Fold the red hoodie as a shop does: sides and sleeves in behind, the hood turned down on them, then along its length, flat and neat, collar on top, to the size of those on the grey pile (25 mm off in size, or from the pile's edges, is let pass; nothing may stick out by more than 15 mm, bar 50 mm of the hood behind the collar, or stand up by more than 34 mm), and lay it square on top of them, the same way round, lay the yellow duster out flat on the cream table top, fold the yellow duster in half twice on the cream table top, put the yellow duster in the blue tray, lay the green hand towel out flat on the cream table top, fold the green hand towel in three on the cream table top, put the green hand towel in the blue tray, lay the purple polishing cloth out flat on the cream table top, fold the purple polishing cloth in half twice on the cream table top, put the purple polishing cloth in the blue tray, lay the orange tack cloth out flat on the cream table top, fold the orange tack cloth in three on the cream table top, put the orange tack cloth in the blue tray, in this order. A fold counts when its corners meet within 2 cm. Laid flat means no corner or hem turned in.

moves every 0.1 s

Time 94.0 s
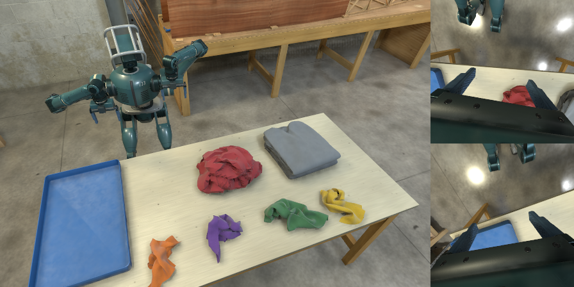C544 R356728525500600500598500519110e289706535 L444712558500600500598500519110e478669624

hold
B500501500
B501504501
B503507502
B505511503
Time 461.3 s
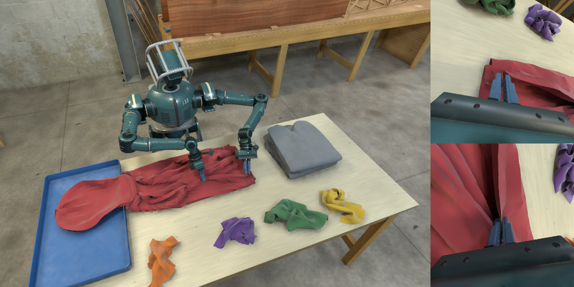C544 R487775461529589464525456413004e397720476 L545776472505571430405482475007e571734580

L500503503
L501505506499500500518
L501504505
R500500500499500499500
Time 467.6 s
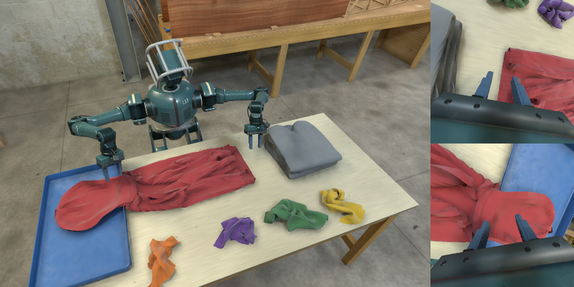C544 R381742438498596471437476426055e328715500 L555747493502591458405489471040e571725585

R455509491497511499500
R456510491497511499500
R456510490498511498500
R455510489498510498500
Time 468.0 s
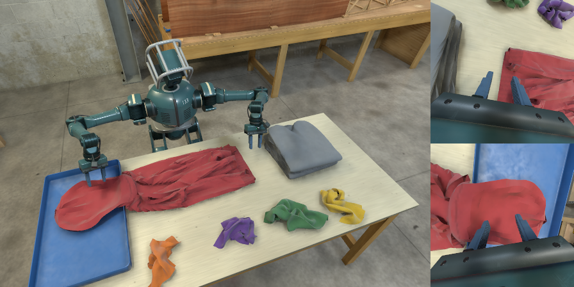C544 R361747434495595468425475439055e321720508 L555747493502591458405489471040e571725585

R454510489498511498500
R454508490498511498500
R454507490497511498500
R454508491497511498500
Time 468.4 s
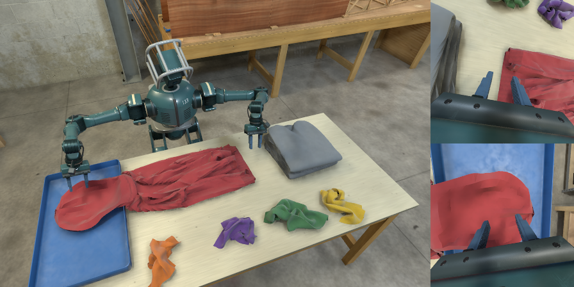C544 R341750429493594466415477453055e317723513 L555747493502591458405489471040e571725585

R455509492498511498500
R456510492498511499500
R456509491497511499500
R466506493498508499500
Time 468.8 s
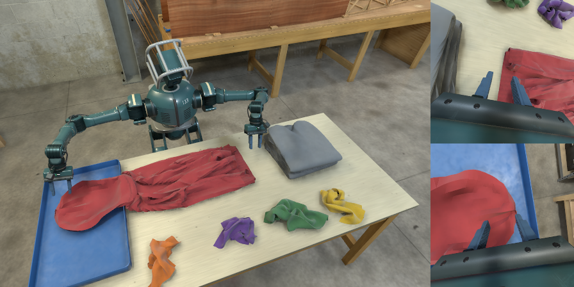C544 R321755425490593464408478469055e316725516 L555747493502591458405489471040e571725585

R484503497
hold
hold
hold
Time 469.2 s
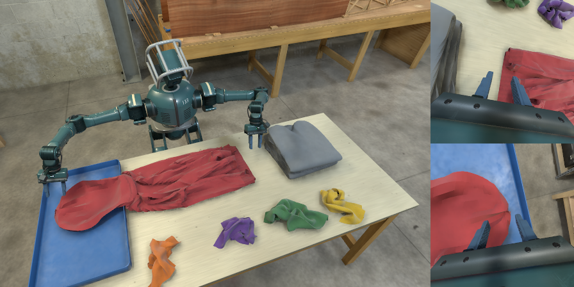C544 R317755424489593464407478472055e316725516 L555747494502591458405489471040e571725585

R494514496503500496500
R488529492506500493500
R487534491506499492500
R489531493506499492500
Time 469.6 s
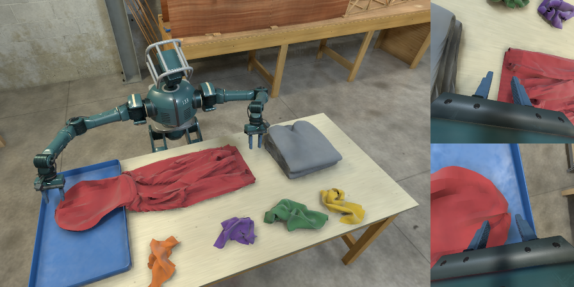C544 R313766421497596470405488470055e318726511 L555747493502591458405489471040e571725585

R493529496504500495500
R498528498
R500526500
R500523501
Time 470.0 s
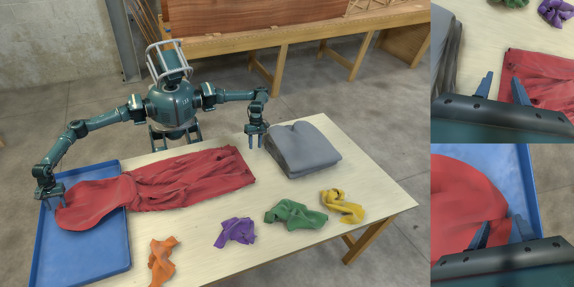C544 R311778420502597474405494469055e320728509 L555747494502591458405489471040e571725585

R500514501
R500505500
R500500500
R500500500500500500460
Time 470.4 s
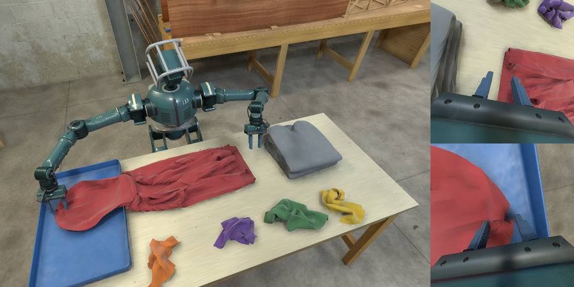C544 R311782420502597474405493469055e320729509 L555747493502591458405489471040e571725585

R500500500500500500460
R500500500500500500460
R500500500500500500460
R500500500500500500490
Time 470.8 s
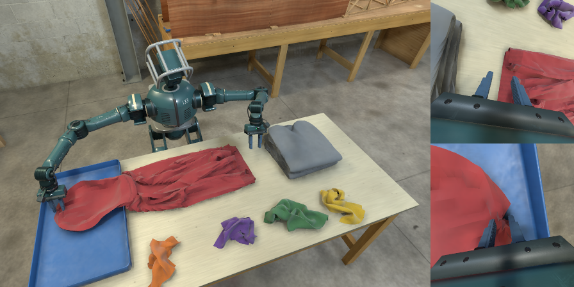C544 R311782420502597474405493469023e320729509 L555747493502591458405489471040e571725585

R500500500500500500490
R500500500500500500490
R500500500500500500490
R500500500500500500493
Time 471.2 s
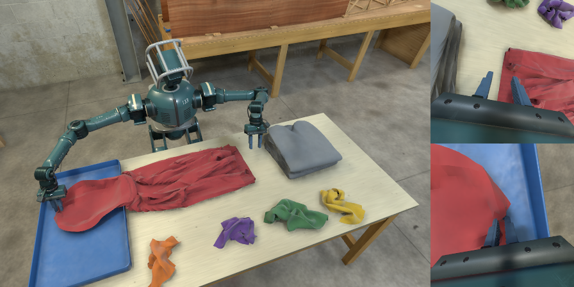C544 R311782420502597474405493469012e320729509 L555747493502591458405489471040e571725585

R500500500500500500494
R500500500500500500495
hold
hold
hold
R500500500500500500490
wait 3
R505484501
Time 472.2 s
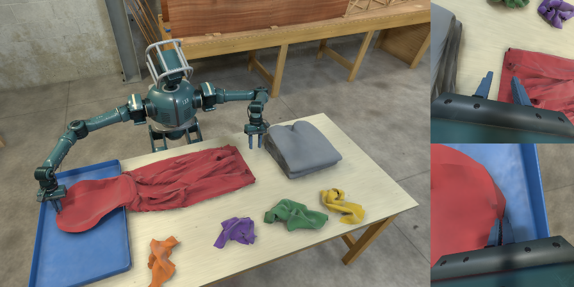C544 R311782420502597474405494470004e320729509 L555747493502591458405489471040e571725585

R510469503
R513463504
R513463504
R513463504
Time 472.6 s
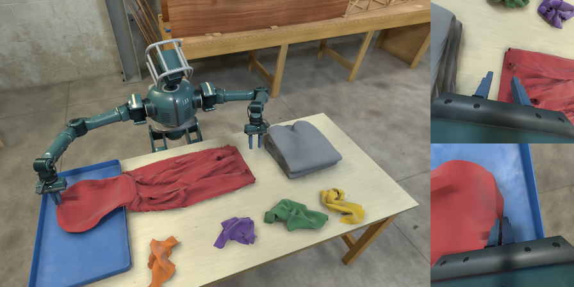C544 R316766422502596474405493470004e319726510 L555747493502591458405489471040e571725585

R513464504500499500500
R513463505
R513464505
R513463504
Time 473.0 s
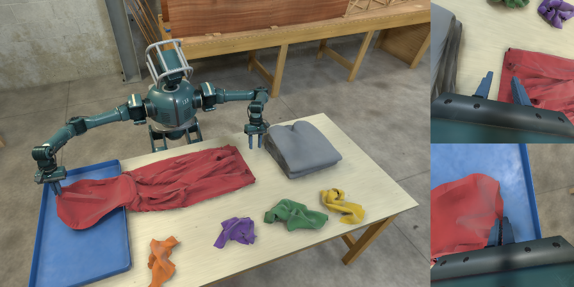C544 R322750424502596474405493469004e320723509 L555747493502591458405489471040e571725585

R515464504e506486493
R518470506
R522476507500500499500
R524479507501500498500
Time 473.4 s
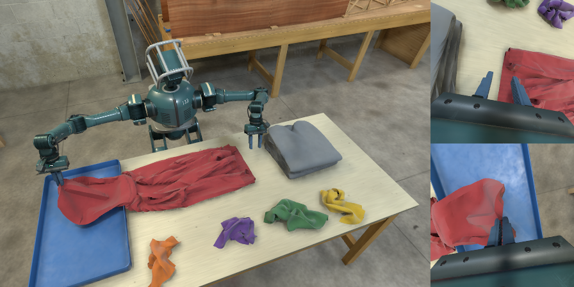C544 R330737427502596473405494469004e322718508 L555747494502591458405489471040e571725585

R524480507501499498500
R526479507
R525480507500500499500
R525479507500500498500
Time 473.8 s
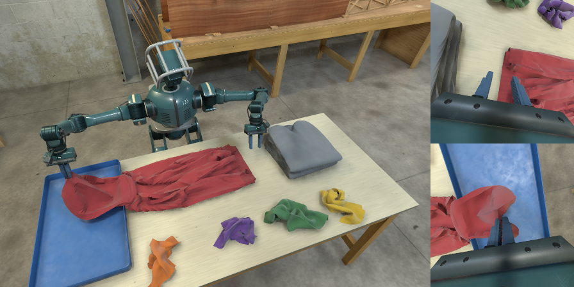C544 R341727430504596474405496468004e324716506 L555747493502591458405489471040e571725585

R525479508
R524480507501500498500
R525479506
R525480506501499498500
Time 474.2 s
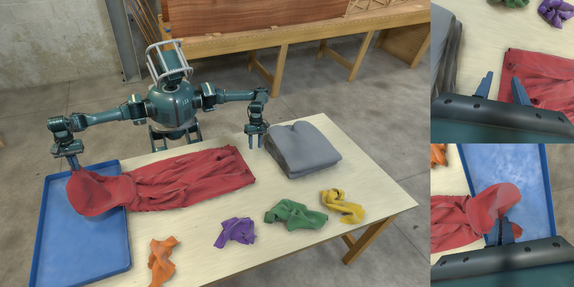C544 R350719433507597475405498469004e327712503 L555747493502591458405489471040e571725585

R527481507e508487496
R529487509e504485500
R531492512e502487503
R532495512
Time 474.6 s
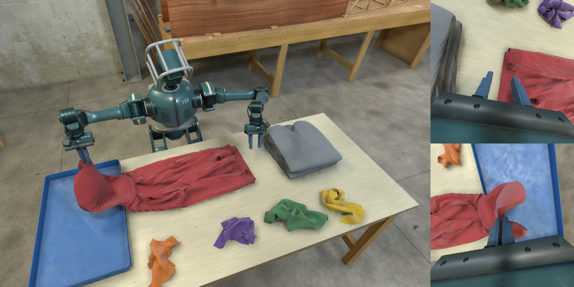C544 R363712437508597475405500468004e330706502 L555747493502590457405489471040e571724585

R532495511e506489500
R532494510
R531493511e507487499
R531495510e508485500
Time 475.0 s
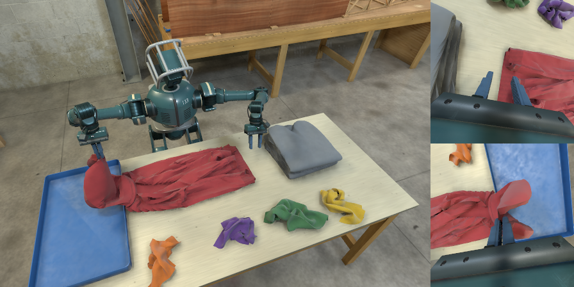C544 R377710442508597475405500468004e333700501 L555747494502591458405489471040e571725585

R530495510
R531494510
R531494510
R532494511e514487496
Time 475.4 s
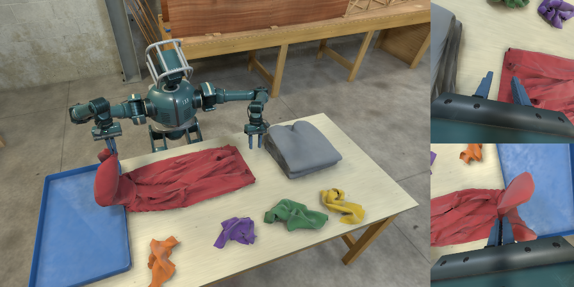C544 R392707447508597475405500468004e338695499 L555747493502591458405489471040e571725585

R532496511e513483500
R531503510500500500500
R529512509500500502500
R528516508500500503500
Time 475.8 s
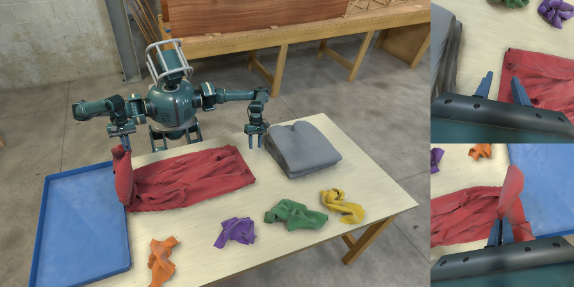C544 R406709452507597475405498468004e344690498 L555747493502591458405489471040e571725585

R529516508500501503500
R529515508500501502500e516493495
R528514509500500502500
R529513510499500502500
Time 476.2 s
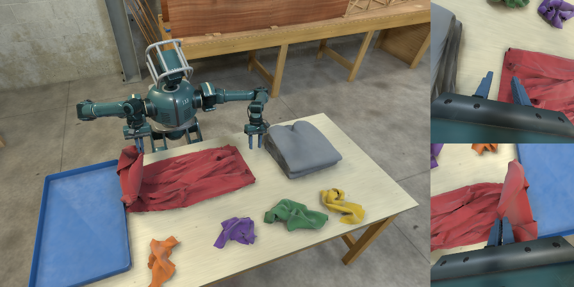C544 R419715456502597475405494469004e351688495 L555747494502591458405489471040e571725585

R530514509499500503500
R529515509500500503500
R528515508500500503500
R528514508500500502500
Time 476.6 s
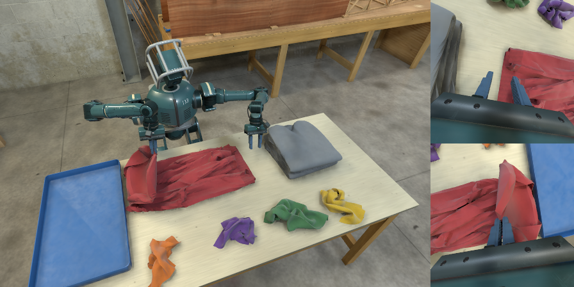C544 R432722460498597474406489469004e362685492 L555747493502591458405489471040e571725585

R528516508500500503500
R526520508500500503500
R523525507499501503500
R521526506499501504500
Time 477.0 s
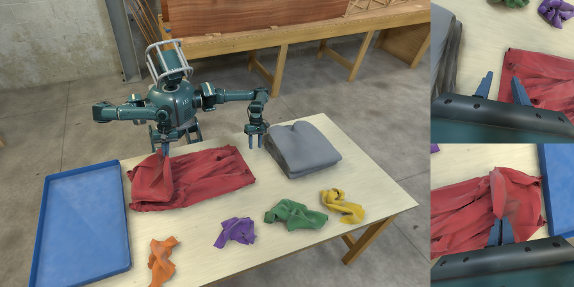C544 R443731464493596474406485470004e373686489 L555747493502591458405489471040e571725585

R521526505499500504500e526501495
R521526505500500504500
R520526506500501504500
R520527506499501504500
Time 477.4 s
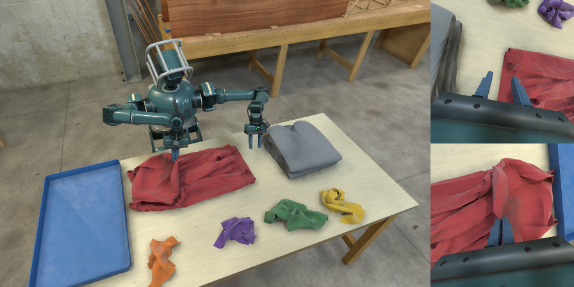C544 R453743466486595474407479471004e385687486 L555747493502591458405489471040e571725585

R520526506499500504500
R521526506499500504500
R521524506499500503500
R513515504
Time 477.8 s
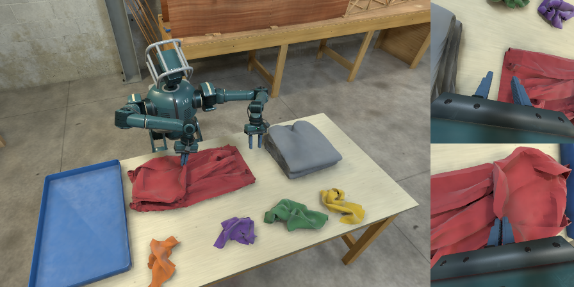C544 R462755469481594472408473472004e398691485 L555747493502591458405489471040e571725585

hold
R500499500500500500500
R500499500
hold
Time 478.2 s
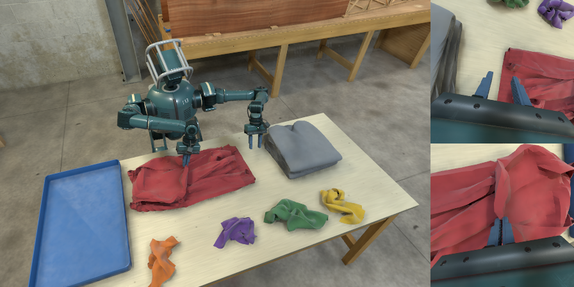C544 R463756469480594472408472472004e399692485 L555747493502591458405489471040e571725585

hold
hold
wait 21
R505508501499501503500
R510516501498501506500
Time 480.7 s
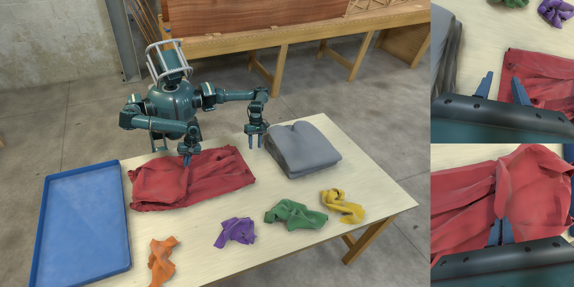C544 R464758470477593471409469473004e401692486 L555747493502591458405489471040e571725585

R514518501498500507500
R514517501498501507500
R514517500497501507500
R512516500498501506526
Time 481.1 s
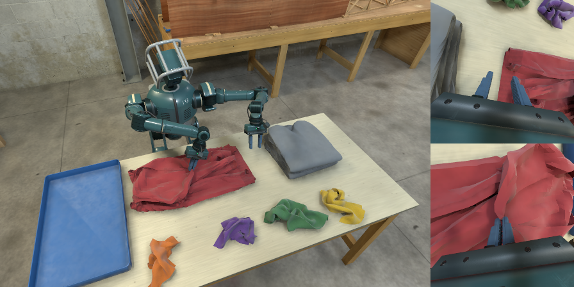C544 R470766470467589468412459475004e414697488 L555747493502591458405489471040e571725585

R508510501499500503500
hold
hold
hold
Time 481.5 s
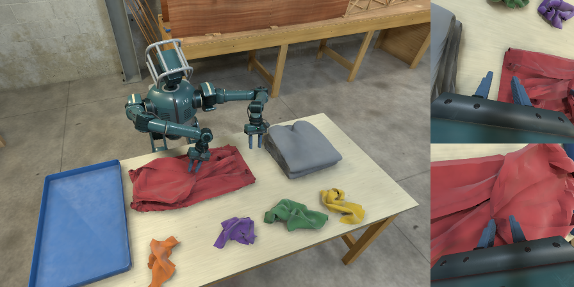C544 R472767470466588468413457475030e418699488 L555747493502591458405489471040e571725585

hold
hold
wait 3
R501498501
R505486505
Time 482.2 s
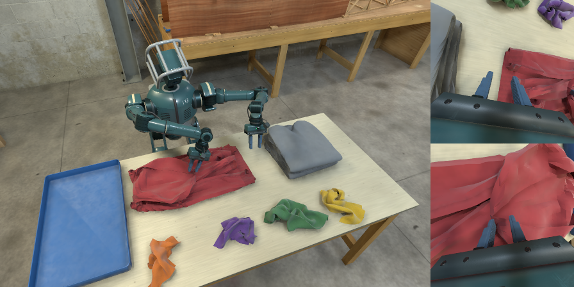C544 R472766471466588468413457475030e418699489 L555747493502591458405489471040e571725585

R509474510
R510468512
R510467511
R510468511
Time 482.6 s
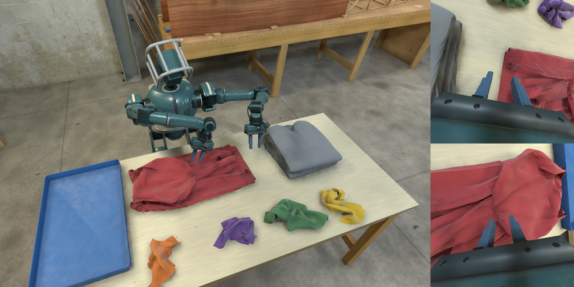C544 R476752476466588468413457475030e420693493 L555747493502591458405489471040e571725585

R506470511500500500520
R491474509503500497500
R474477506506500494500
R466478504506500492500
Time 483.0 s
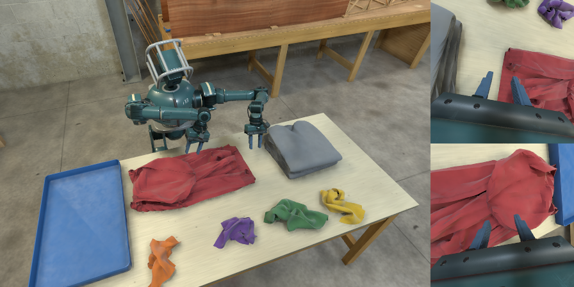C544 R470741479471592473411464473050e413687493 L555747493502591458405489471040e571725585

R467478504507500492500e453486493
R467477504507501492500
R466477504507501493500
R465477504507500493500
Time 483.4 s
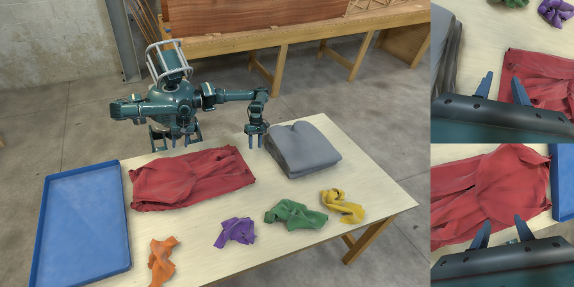C544 R455730481483597482407478470050e392683490 L555747493502591458405489471040e571725585

R469479504506500493500
R481488503504500496500
hold
R500500500
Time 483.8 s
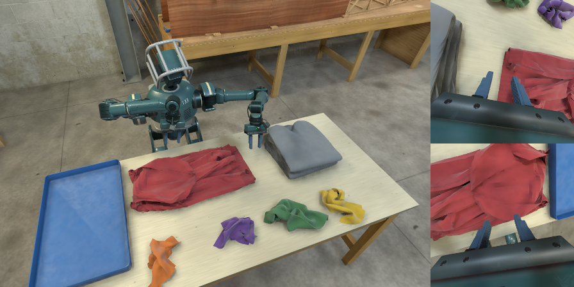C544 R448726482488598487406485469050e380683490 L555747493502591458405489471040e571725585

hold
R499500500500500500508 L497499498500500500518
R498503503501500499500 L485497488502500501500
R496505507501500498500 L471494478504500502500
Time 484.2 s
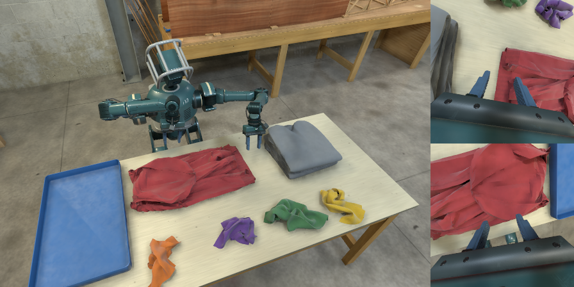C544 R448727483489599488406486469058e380683490 L551746490501591459405488471057e571724581

R494507507501500497500 L465492473505500502500
R493507508502500497500 L465491473504500501500
R494507508502500498500 L466492473504500501500
R494507508501500498500 L465492473505500502500
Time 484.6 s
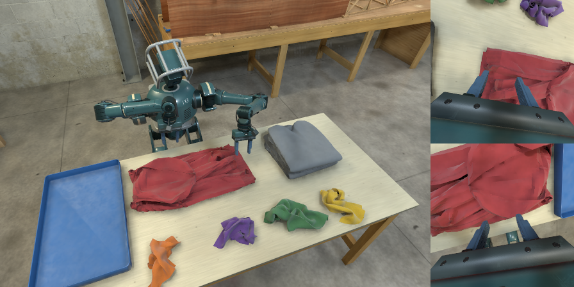C544 R445730486493599490406490469058e375684489 L535743477499594466405488470058e567721561

R494507508501500497500 L465493473505500502500
R494506509502500497500 L465493473504500502500e478487463
R494506509502500498500 L466493474504500502500
R494507508502500498500 L466492474504501502500
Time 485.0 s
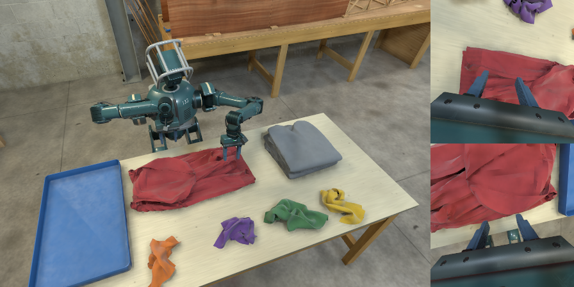C544 R442733490497600492405495468058e370686489 L520740465496596473406487469058e557715544

R494507508502500497500 L464492473504501502500
R494506508501500497500 L464492473504500501500
R495506508501500498500 L465492473504500501500
R495506508502500498500 L468492475503500502500
